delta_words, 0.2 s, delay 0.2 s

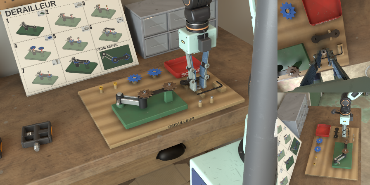R 129 625 1018, 0 100 0, 92 0 40, 22. Base. Camera 1555, -5 53 84, 100 9 0

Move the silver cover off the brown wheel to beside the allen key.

R down 5 ccw 1 close 6 B500500500
